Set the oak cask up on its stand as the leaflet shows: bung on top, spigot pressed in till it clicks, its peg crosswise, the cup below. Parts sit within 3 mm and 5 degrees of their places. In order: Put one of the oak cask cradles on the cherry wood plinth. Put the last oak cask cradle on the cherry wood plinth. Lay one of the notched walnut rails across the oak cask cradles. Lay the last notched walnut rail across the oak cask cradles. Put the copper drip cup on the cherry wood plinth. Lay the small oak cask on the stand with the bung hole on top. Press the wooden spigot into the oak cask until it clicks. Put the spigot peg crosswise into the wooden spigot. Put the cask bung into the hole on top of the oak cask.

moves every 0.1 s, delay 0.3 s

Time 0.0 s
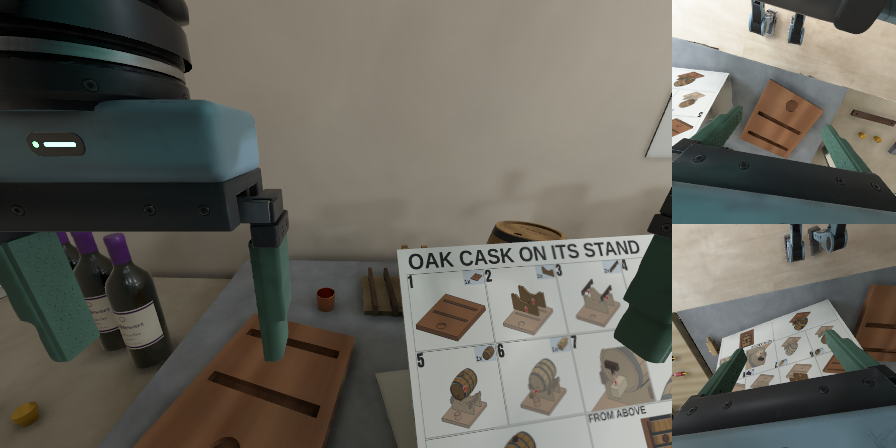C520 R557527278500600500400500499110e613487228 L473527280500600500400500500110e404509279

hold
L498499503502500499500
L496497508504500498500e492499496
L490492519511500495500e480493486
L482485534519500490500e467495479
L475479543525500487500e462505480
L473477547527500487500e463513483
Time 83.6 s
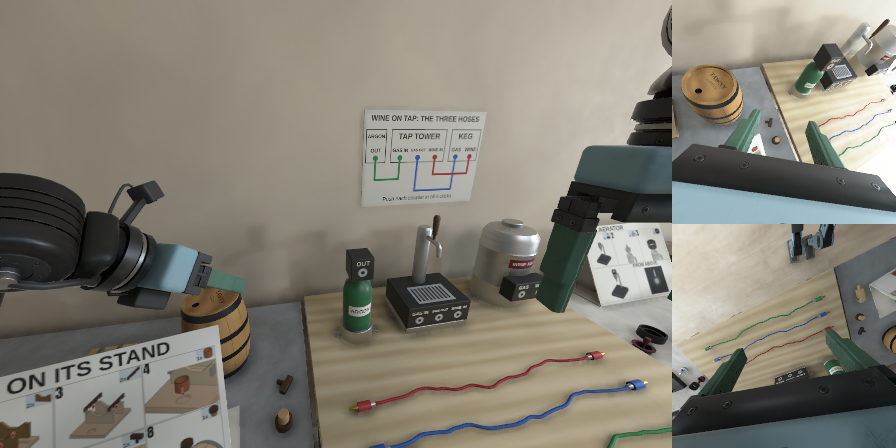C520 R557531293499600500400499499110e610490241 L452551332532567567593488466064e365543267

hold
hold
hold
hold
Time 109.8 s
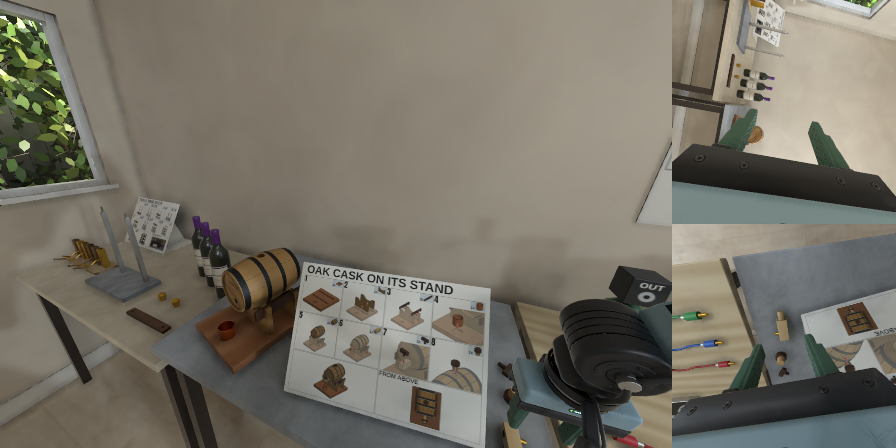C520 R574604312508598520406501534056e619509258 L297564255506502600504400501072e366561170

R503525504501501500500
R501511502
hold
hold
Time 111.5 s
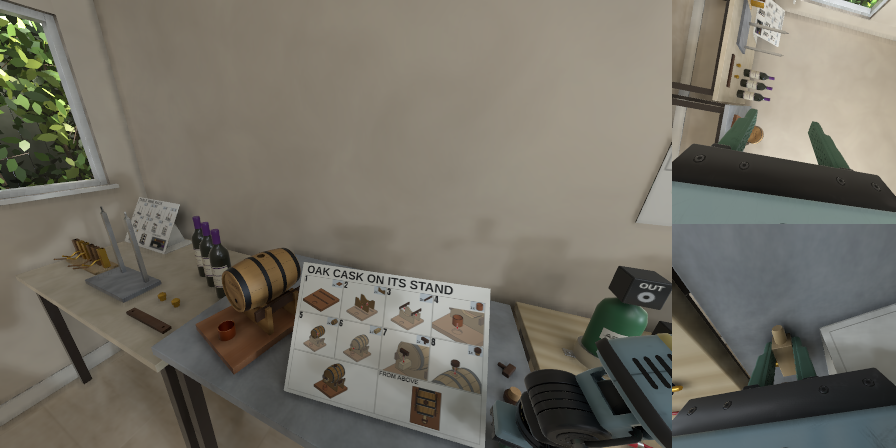C520 R579635320510596524408500540023e618529274 L297564255506502600504400501072e366561170

R500492500
R500487500
R500482500
R500480500
R500486500
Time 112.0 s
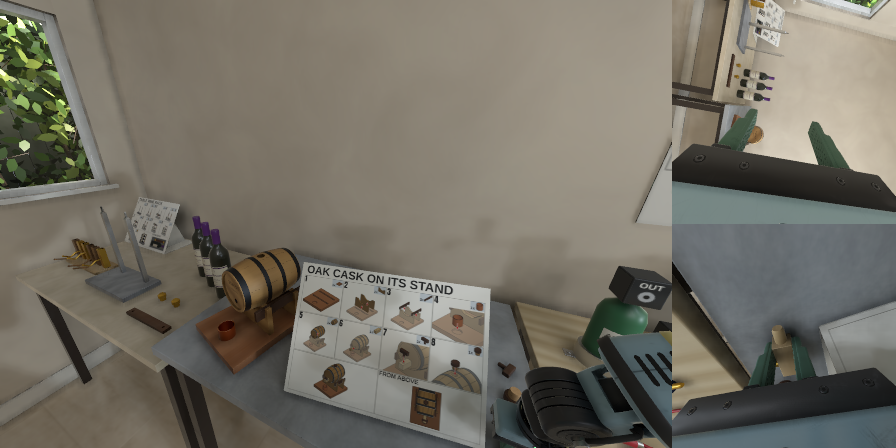C520 R579634320510597524408500540023e618528273 L297564255506502600504400501072e366561170

hold
hold
hold
R500494500 L501500500
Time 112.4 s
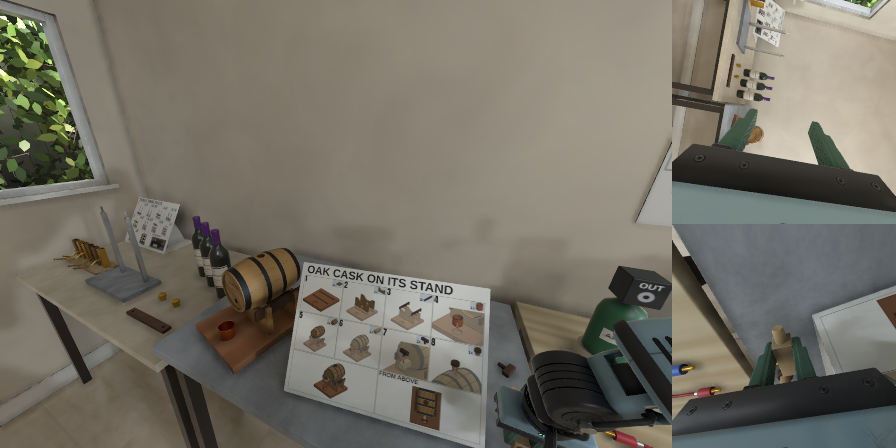C520 R579627320510597524408500540023e619524270 L297564255506501600504400501072e366561170

R500485500 L505500502500501500474
R500473500 L520499507498505500500
R499464500 L536499512497508500500
R498466500499499500500 L548498516496511499500
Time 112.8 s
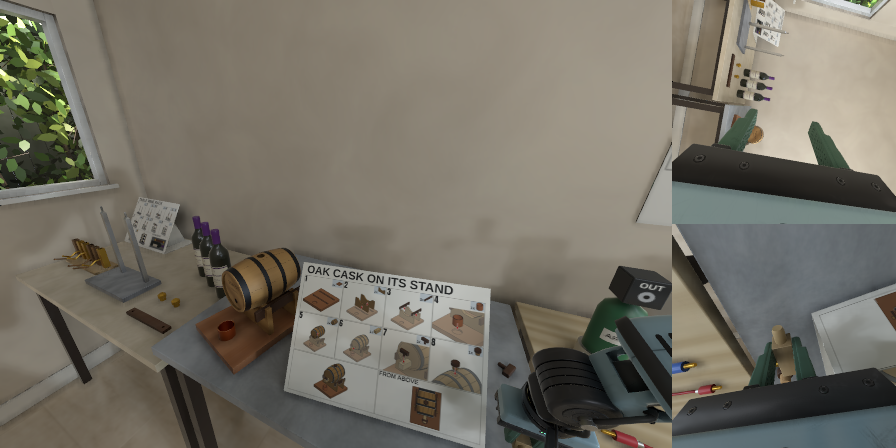C520 R579625320510597524408500540023e619523269 L298564255507502600504400501072e366561169

R496474500499498501500 L553498518496512499500
R493480500499497501500 L556498520496513499500
R491483500498496501500 L557498520496513500500e506494493
R489486499497495502500 L556498518495513500500
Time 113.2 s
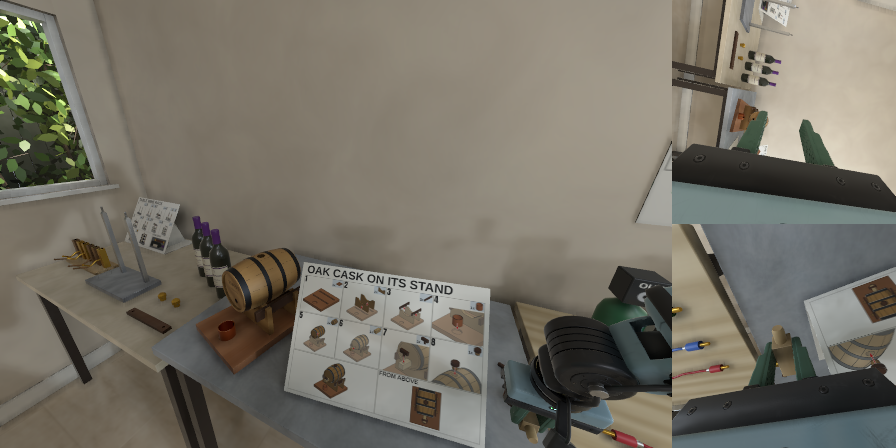C520 R579612320510597524408500539023e620517264 L311564260517505598503400505046e369558165

R488487498498495503500 L555498518495513499500
R486487499498494503500 L556497518496513499500
R485489498497493503500 L555498518496513500500
R483489498497492503500 L555499518495513500500e495491505
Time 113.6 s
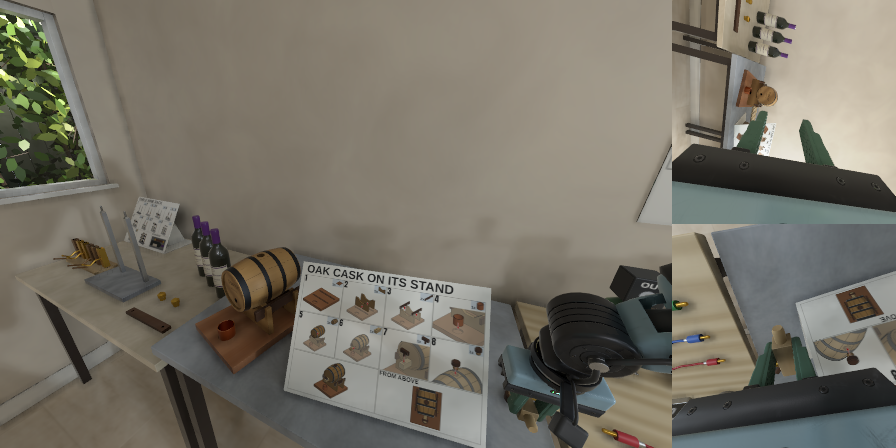C520 R574604319506598521406498533023e620514261 L338563269537513592504401512046e372554161

R481488498497492504500e499500502 L555499518495513499500e492492509
R480488498497492505500 L555498517495513499500e490491513
R481489497496491505500 L555498517495513500500e489490514
R481487497497491504500 L555498517495513500500e486490519
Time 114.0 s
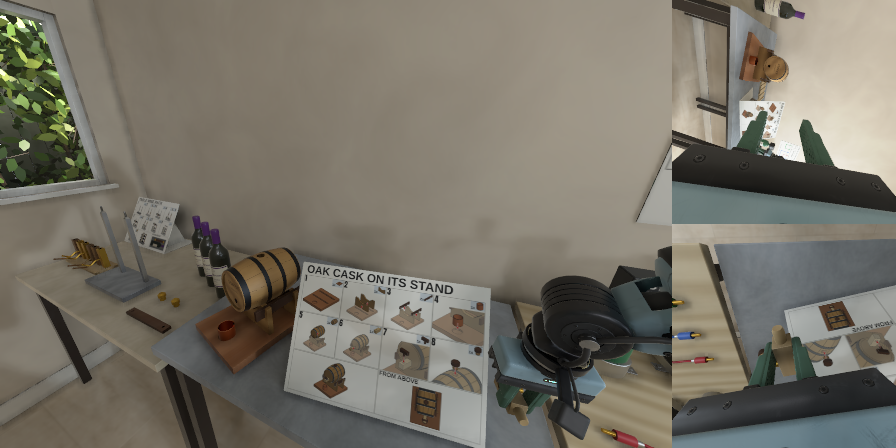C520 R567599319499598518403495523023e619512261 L362563277554518582506402518046e371550163

R480488497497492504500 L554498517495513500500e484491523
R480488497497491505500 L554498517495512500500e483492528
R480488498498491505500 L554499517495512499500e482494532
R481487498498491505500 L554498516495513499500e481496538
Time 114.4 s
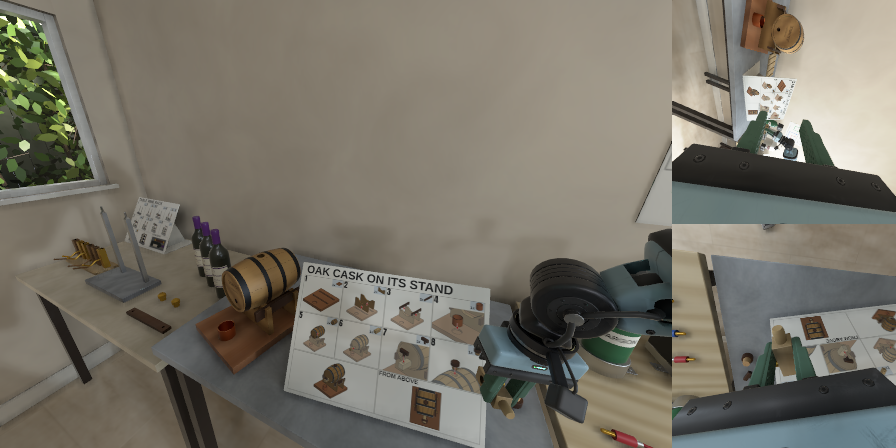C520 R559593317491599512401489510023e618512263 L386562285569524569510403524046e366546169

R481487497498491505500 L554498516495513500500e481498544
R480487497498492506500 L553498516495513500500e482501548
R480487497498492506500 L554498517495513500500e483505554
R480487498498491506500 L554498517495512500500e487510561
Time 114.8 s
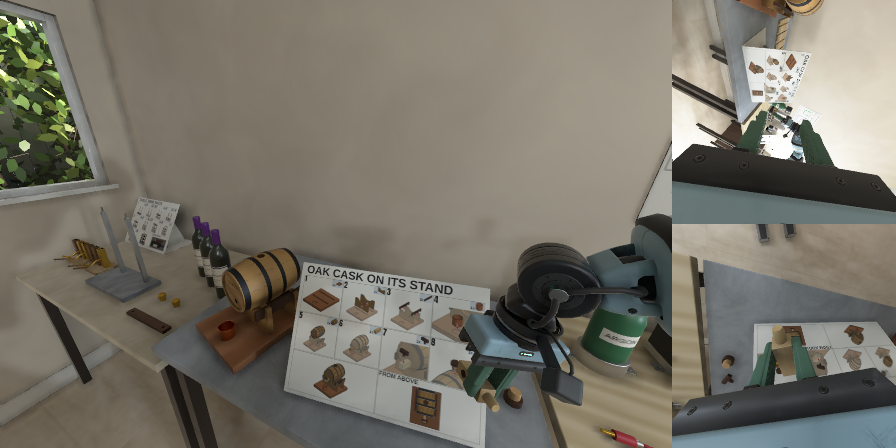C520 R550588316482598507402483497023e616512265 L410562292580528553514405529046e358543183

R480486498499491506500 L553498516495512500500e491517564
R480487497499491505500 L553498516495513500500
R481488497499492505500 L553498516495513500500
R481487498499492506500 L552498516495512500500
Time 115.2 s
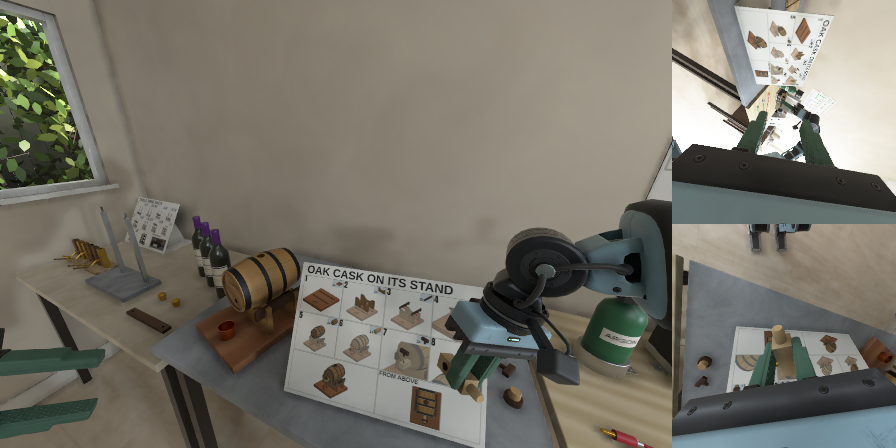C520 R541582315474596501405474485023e615512267 L433561300589531535519408533046e351545207

R480487497499492507500 L553498516495512500500
R480486497499491507500 L552497516495512501500
R479486497499491507500 L552497516495513501500
R478485497500491507500 L552498516495512500500
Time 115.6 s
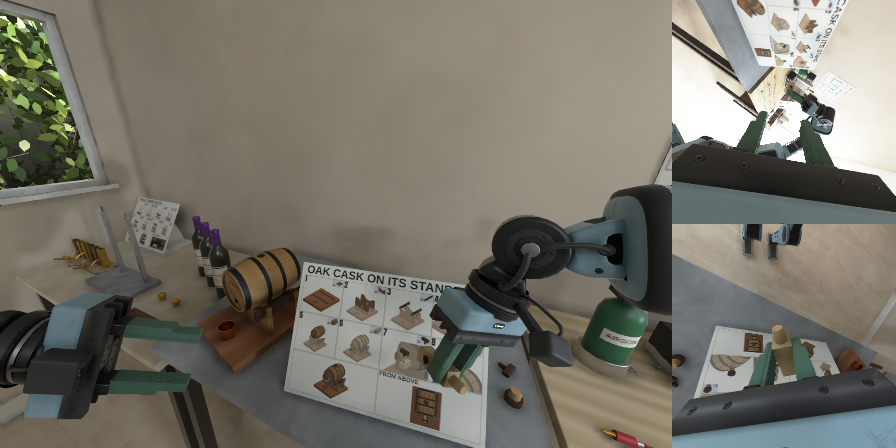C520 R533577313466594496410466474023e613512269 L456560307593533515526410536046e352554237

R475483497500490508500e495509511 L553499516495512500500
R474482496500489509500e495515514 L551498515496511500500
R474482497500490509500 L550499514496510500500
R478485497500492508500 L538501509497507500500
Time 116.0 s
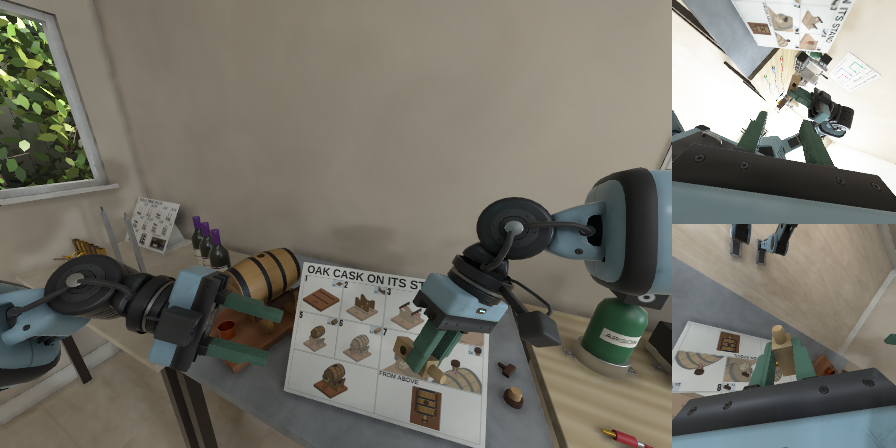C520 R524570312458590490418457462023e610513272 L479559314594534495533413538046e366559266

R483488497501494506500e495507508 L524501504498504500500
R491494498501496504500 L511502501
L504501500500500500500
R500500500 L500500500
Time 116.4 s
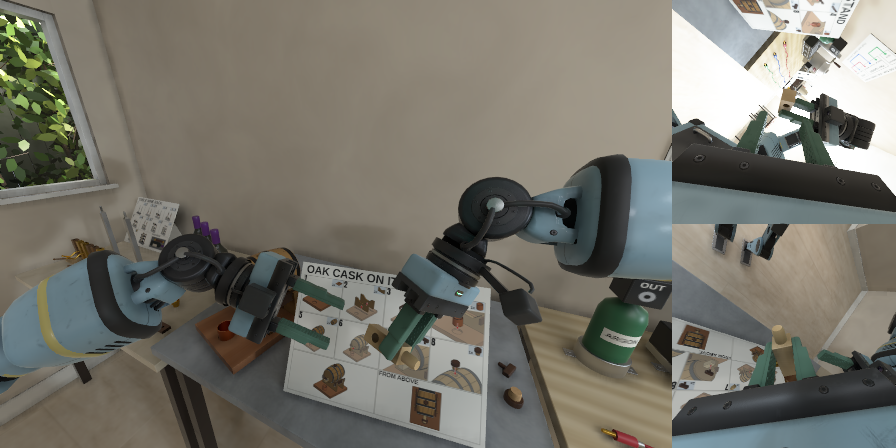C520 R513563310449584483430448451023e606517277 L498559318592533480538416538046e384560285

hold
hold
hold
L504502501
L509504502500499500500
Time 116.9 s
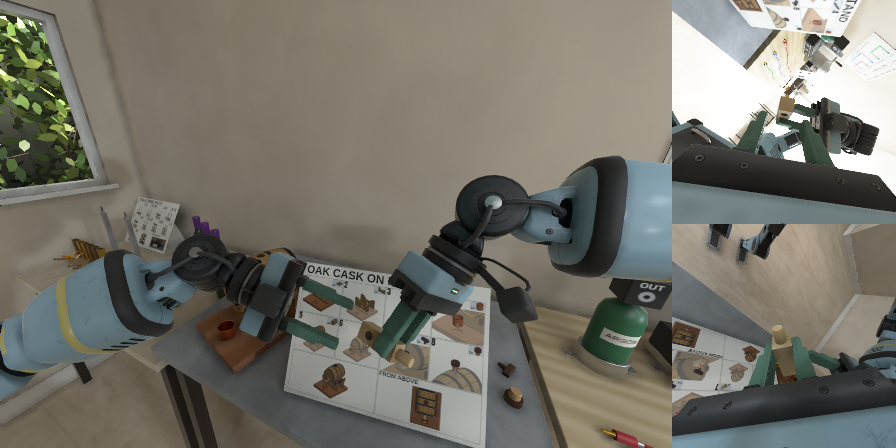C520 R512562310447583483432447449023e607519279 L500559318592533479539416538046e387561287

L518507501
L523509499499499499500
L523509497
L518507497
L511503497
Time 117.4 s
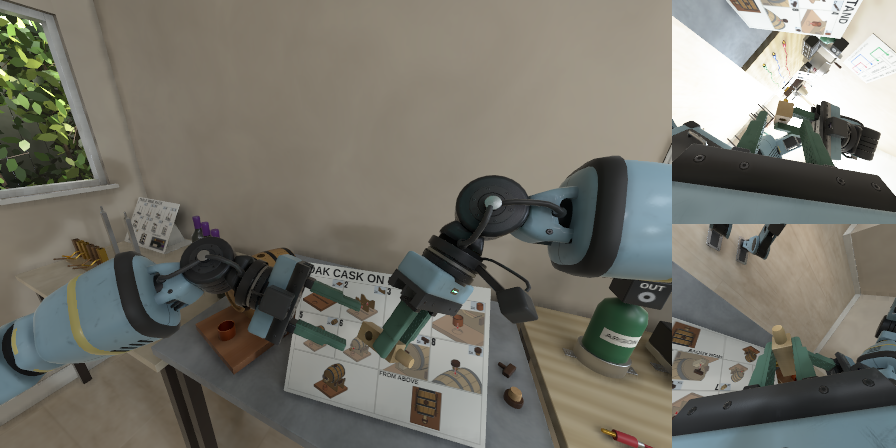C520 R512562310448583483432447449023e607519279 L504561319592533480538416538046e390561288

hold
hold
L500500500500500500460
L500500500500500500460
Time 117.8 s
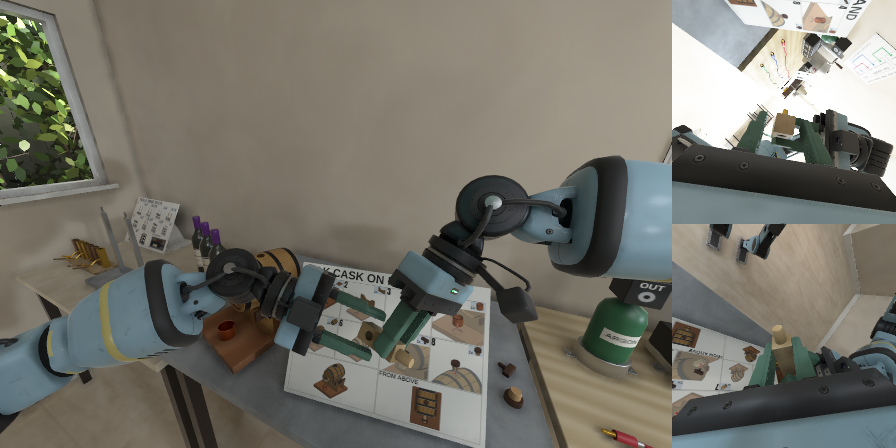C520 R512562310447583483432447449023e606519279 L512564318593532480537416539046e394562291

L500500500500500500460
L500500500500500500469
L500500500
hold
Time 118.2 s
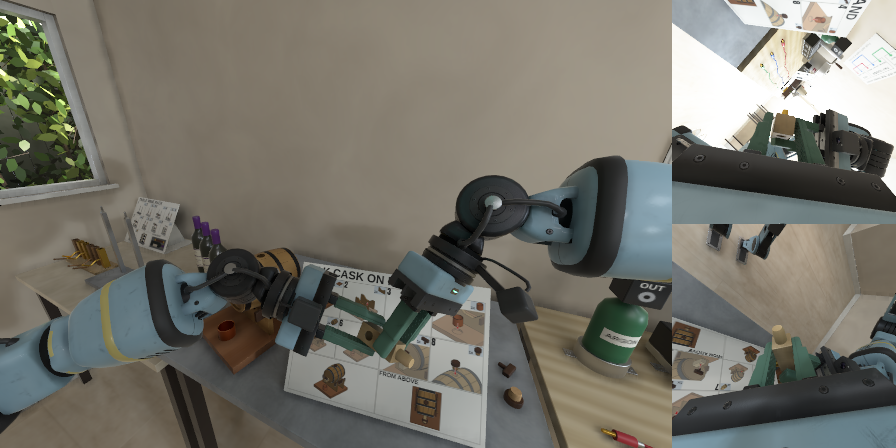C520 R512562310447583483432447449023e606519279 L512564318593532480537416539024e394562291

hold
hold
R500500500500500500515
hold
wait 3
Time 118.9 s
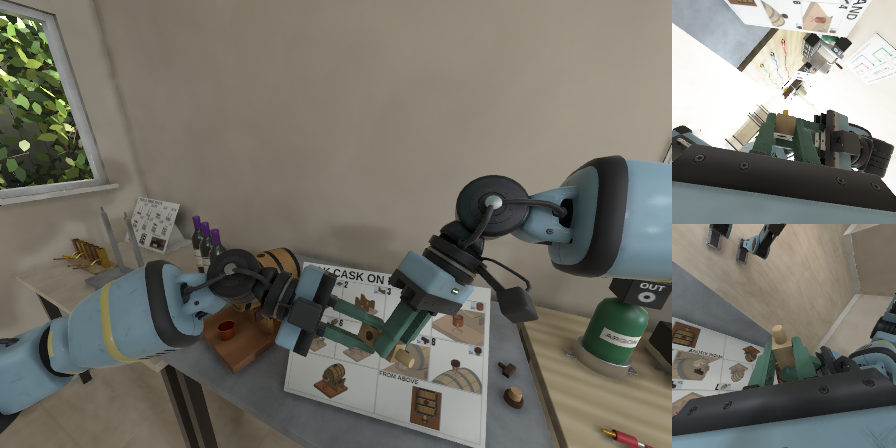C520 R512562310447583483432447449031e607519279 L512564318593532480537416539023e394562291

hold
R503495501
R507489502
R515481504501501499500 L498499500
R522478505502501498500 L494499502500499501500
R523485504503502498500 L483501507497497502500
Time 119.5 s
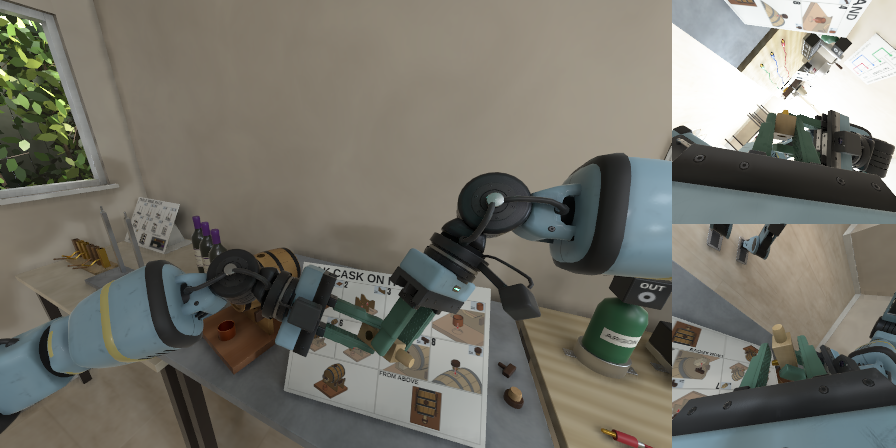C520 R513561310447583483432447449038e607518278 L512564318593532481537416539023e394562291

R520495502504503497500 L471505513494493504500
R518503500505503496500 L461512521489488507500e474489485
R517505500506503497500 L456518525485484510500
R518506500506503497500 L454522529484482510500
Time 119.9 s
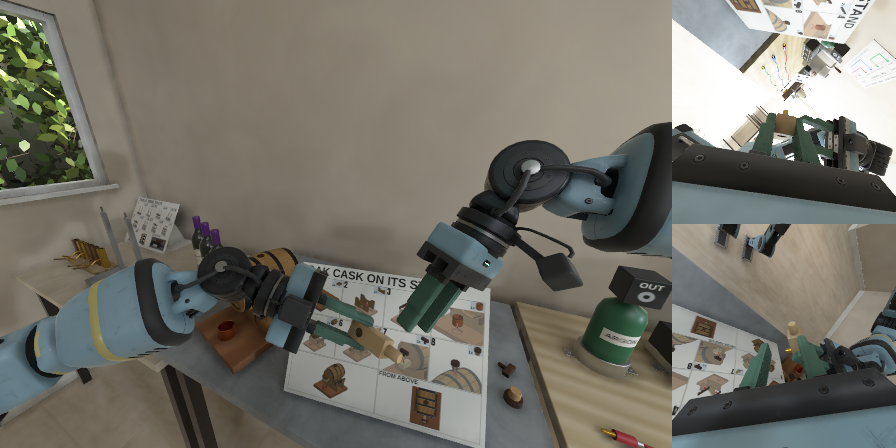C520 R522554312449585487430450449038e610516274 L507564320593534483538418543023e392562290

R519506500506503496500 L454524529484480510500
R519506500506503496500 L454524529484479509500
R519505499506503496500 L453523529484479508500
R519506499506503496500 L454523529484479506500
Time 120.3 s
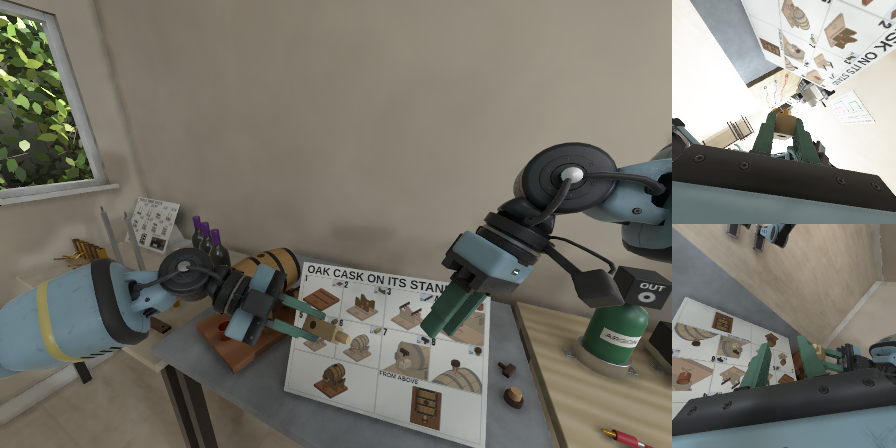C520 R529556312453588497425458449038e616516268 L488572331590544496535435567023e381557283

R519506500506503496500 L453524529485477506500
R519505500506503496500 L453524529486476505500
R519505500506503496500e512508488 L453523529487476504500
R519506500506503496500 L454523529487476503500
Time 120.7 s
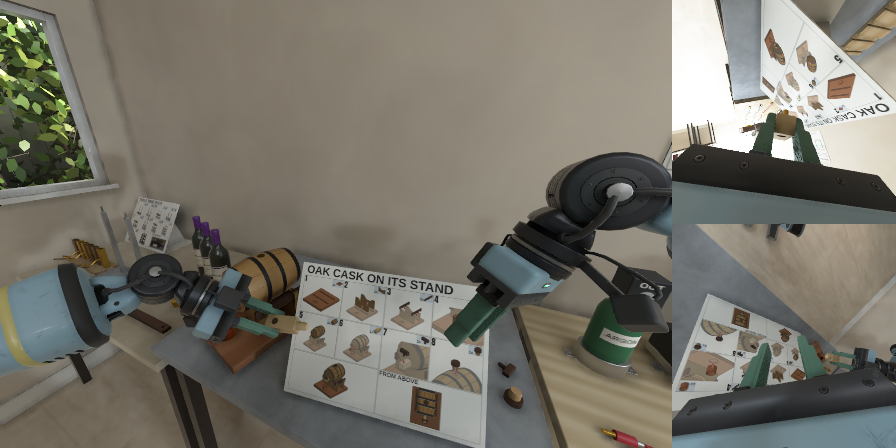C520 R538558312458590508421467449038e621517262 L468583343583555512515457589023e374555276

R519506500506503496500 L454522529488476502500
R519505500506503496500 L453523529489475501500
R520505499507503496500 L451523529489474500500
R525507499508504495500 L452522528490474499500
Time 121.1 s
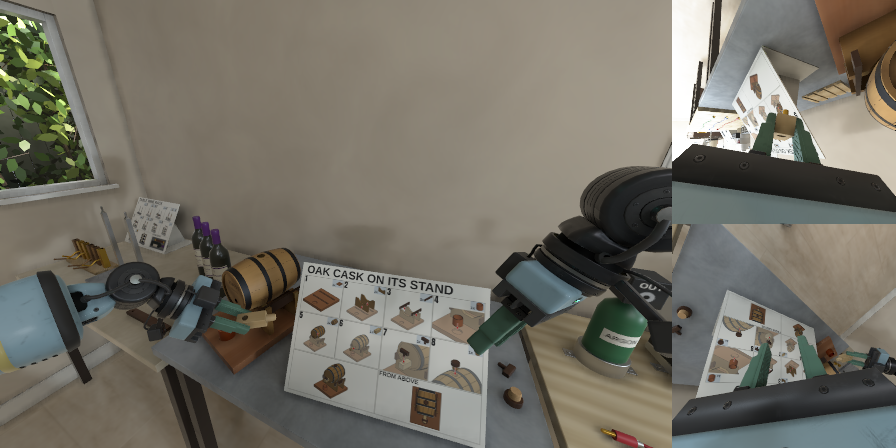C520 R546561312464592518417477450038e626520257 L447593356572563529483476596023e370553272

R530508500509505494500 L452522529491474498500
R529507500509505494500 L454522531492474498500
R524506499508504495500 L458521532494475497500
R513503500 L477515528496483498500
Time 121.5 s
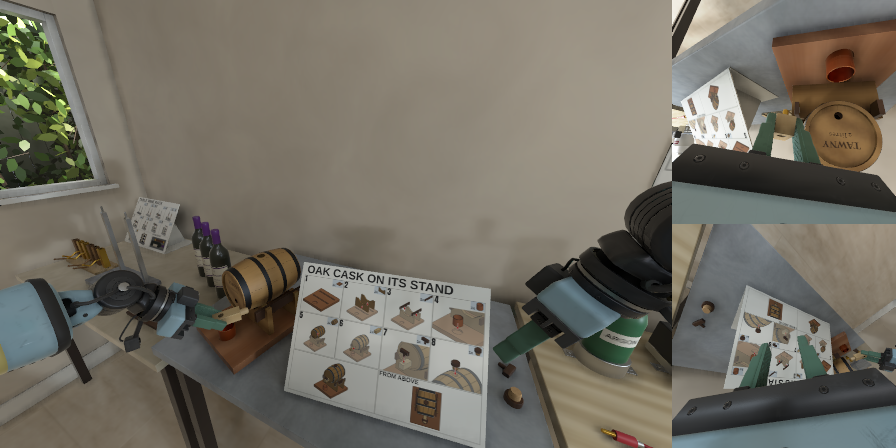C520 R556564312471591530413488453038e631524250 L427603368558569543448491585023e369554271

R504502500501501499500 L496508522498492499500
L504502513500497500500
hold
L501499500
